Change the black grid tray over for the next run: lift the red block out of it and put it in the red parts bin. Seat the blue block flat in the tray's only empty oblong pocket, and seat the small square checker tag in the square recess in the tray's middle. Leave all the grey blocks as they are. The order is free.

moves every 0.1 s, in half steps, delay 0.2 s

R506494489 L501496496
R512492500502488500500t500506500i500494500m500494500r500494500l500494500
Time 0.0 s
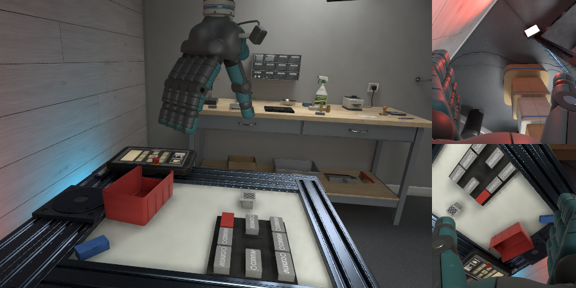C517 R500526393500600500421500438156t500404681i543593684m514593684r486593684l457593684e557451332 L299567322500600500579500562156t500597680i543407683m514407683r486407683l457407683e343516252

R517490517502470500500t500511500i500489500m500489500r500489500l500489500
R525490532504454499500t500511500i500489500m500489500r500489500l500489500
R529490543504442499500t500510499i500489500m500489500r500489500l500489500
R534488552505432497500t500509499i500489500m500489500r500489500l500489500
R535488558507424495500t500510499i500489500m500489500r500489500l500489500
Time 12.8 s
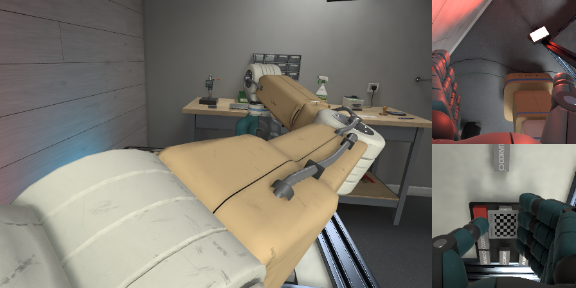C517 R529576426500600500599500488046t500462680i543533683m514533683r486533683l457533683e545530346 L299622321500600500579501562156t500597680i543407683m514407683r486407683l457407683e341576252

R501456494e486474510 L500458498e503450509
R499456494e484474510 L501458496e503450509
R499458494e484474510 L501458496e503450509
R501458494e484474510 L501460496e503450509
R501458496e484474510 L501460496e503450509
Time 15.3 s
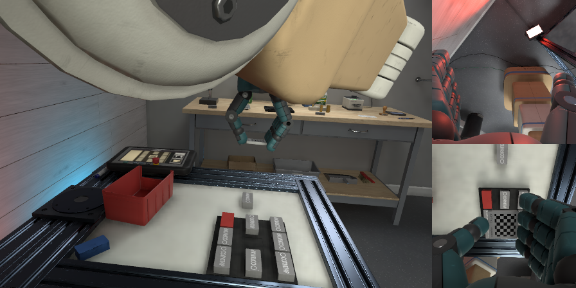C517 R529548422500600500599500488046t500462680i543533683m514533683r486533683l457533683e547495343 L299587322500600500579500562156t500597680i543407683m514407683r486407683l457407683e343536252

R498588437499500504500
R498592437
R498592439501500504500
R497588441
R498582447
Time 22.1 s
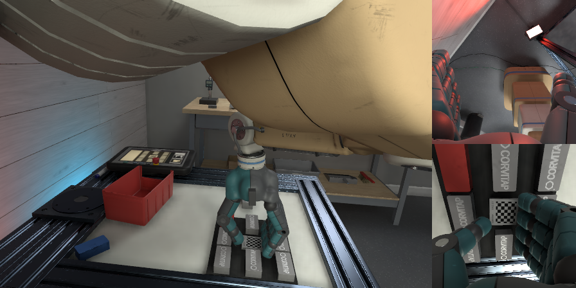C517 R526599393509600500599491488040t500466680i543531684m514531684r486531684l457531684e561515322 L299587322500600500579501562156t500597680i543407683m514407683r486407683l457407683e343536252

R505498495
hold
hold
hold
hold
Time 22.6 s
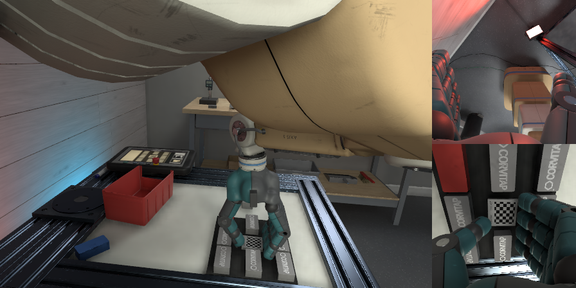C517 R526600393509600500599491488041t500465681i543532683m514532683r486532683l457532683e561515322 L299587322500600500579501562156t500597680i543407683m514407683r486407683l457407683e343536252

hold
R503494496
hold
R503496496
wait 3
R501496496
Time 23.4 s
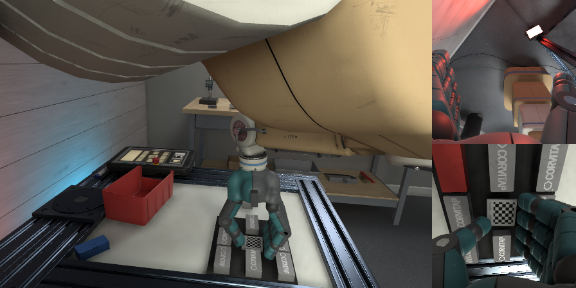C517 R527600393509600500599491488041t500465681i543532683m514532683r486532683l457532683e561515322 L299587322500600500579501562156t500597680i543407683m514407683r486407683l457407683e343536252

R501498496
R503498496
hold
hold
R503496496t500500499
hold
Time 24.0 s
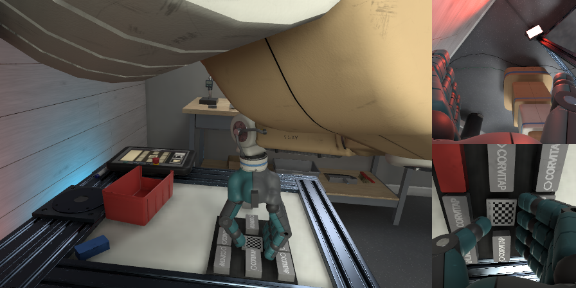C517 R527600393509600500599491488041t500465681i543532683m514532683r486532683l457532683e561515322 L299587321500600500579501562156t500597680i543407683m514407683r486407683l457407683e343536252

hold
R495482507
R489466520500500500500
R477458539500500502500
R469460552
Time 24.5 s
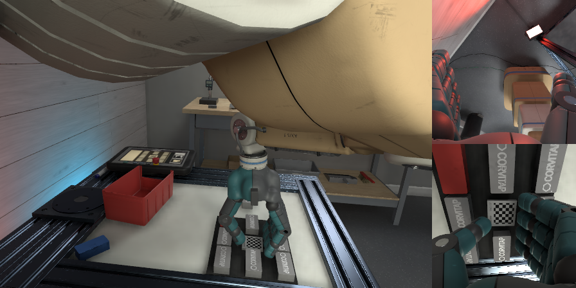C517 R526598394509600500599491488041t500465680i543532683m514532683r486532683l457532683e561515322 L300587322500600500579501562156t500597680i543407683m514407683r486407683l457407683e343536252

R463466567500500502500
R458474574501500504500
R461486569
R467498555502500502500
R476508537
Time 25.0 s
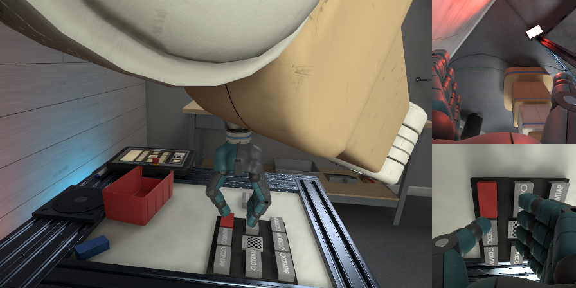C517 R516590413506600499599494488041t500465680i543532683m514532683r486532683l457532683e544523336 L299587322499600500579501562156t500597680i543407683m514407683r486407683l457407683e343536252

R486512522
R495508507
R498500500
hold
hold
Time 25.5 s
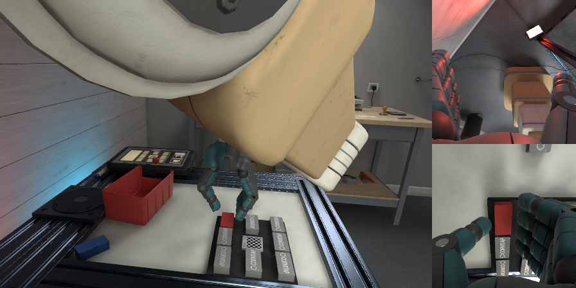C517 R513593420505600499599495488041t500465680i543532683m514532683r486532683l457532683e536526340 L299587322500600500579501562156t500597680i543407683m514407683r486407683l457407683e343537252

R501506494
R501516494
R501522494
R501520496
R501518496
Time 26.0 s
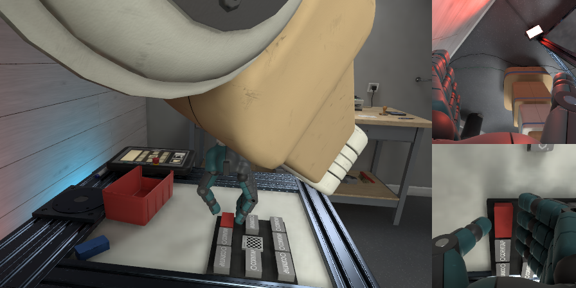C517 R513597419505600499599495488041t500465680i543532683m514532683r486532683l457532683e535528340 L299587322500600500579501562156t500597680i543407683m514407683r486407683l457407683e343536252

R499514496
R499506496
hold
hold
Rt500502500i500497500m500497500r500497500l500497500
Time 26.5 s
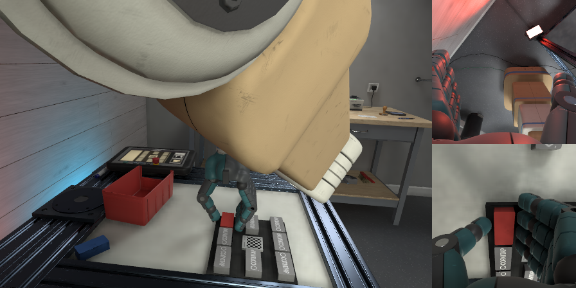C517 R512601419505600499599495488041t500465680i543532683m514532683r486532683l457532683e534530339 L299587322500600500579501562156t500597680i543407683m514407683r486407683l457407683e343536252

Rt500504500i500495500m500495500r500495500l500495500
hold
Rt500504500i500495500m500495500r500495500l500495500
Rt500504500i500495500m500495500r500495500l500495500
Rt500504501
Rt500501500i500500499m500500499r500500499l500500499
Rt500505498i500499499m500499499r500499499l500499499
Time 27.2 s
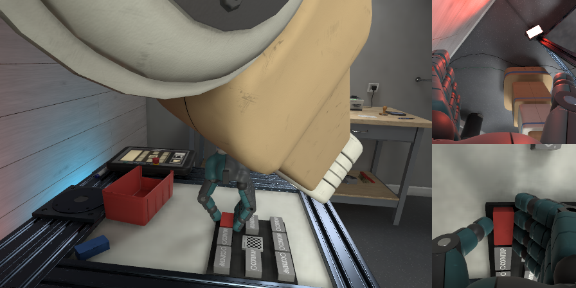C517 R513601419505600499599495488031t500469680i543526684m514526684r486526684l457526684e534530339 L299587322500600500579501562156t500597680i543407683m514407683r486407683l457407683e343536252

Rt500509497i500497499m500497499r500497499l500497499
Rt500510497i500496499
Rm500495499r500495499l500495499
Ri500495499
hold
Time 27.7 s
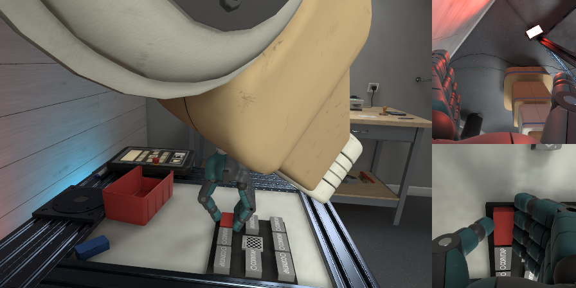C517 R512601419505600499599495488030t500471680i543526683m514526683r486526683l457526683e534530339 L299587322500600500579501562156t500597680i543407683m514407683r486407683l457407683e343536252

hold
R494478499502504500500
R488460502502510500500
R470446509504522501500
R453444515506536501500t500506498i500497499m500497499r500497499l500497499
R434446522508550501500t500503500i500498500m500498500r500498500l500498500
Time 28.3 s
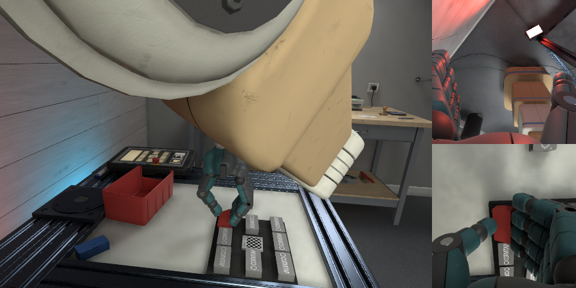C517 R511596420505600500598495483021t500476678i543523683m514523683r486523683l457523683e534529340 L299587322500600500579501562156t500597680i543407683m514407683r486407683l457407683e343536252

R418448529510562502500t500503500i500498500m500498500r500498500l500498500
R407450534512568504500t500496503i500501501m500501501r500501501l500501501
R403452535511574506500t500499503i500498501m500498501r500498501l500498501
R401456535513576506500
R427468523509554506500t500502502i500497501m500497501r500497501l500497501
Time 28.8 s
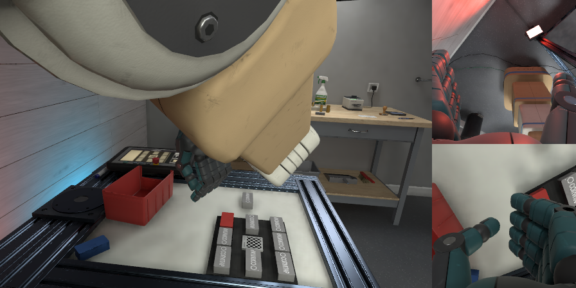C517 R490583429504600506575501434016t500479678i543521683m514521683r486521683l457521683e522528347 L299587322500600500579501562156t500597680i543407683m514407683r486407683l457407683e343536252

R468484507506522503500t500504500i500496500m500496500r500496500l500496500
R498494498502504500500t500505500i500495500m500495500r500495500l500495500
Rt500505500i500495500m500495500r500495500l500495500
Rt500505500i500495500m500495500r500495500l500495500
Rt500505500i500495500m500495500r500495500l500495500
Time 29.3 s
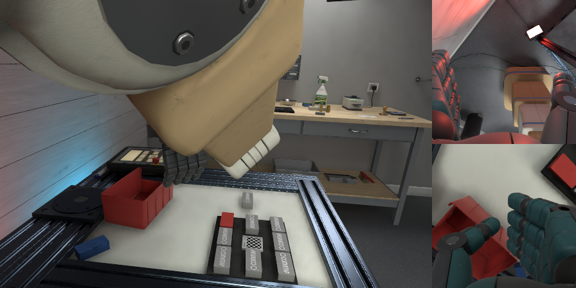C517 R478578433504599510551506414008t500481680i543515683m514515683r486515683l457515683e510527352 L300587321500600500579501562156t500597680i543407683m514407683r486407683l457407683e343537252

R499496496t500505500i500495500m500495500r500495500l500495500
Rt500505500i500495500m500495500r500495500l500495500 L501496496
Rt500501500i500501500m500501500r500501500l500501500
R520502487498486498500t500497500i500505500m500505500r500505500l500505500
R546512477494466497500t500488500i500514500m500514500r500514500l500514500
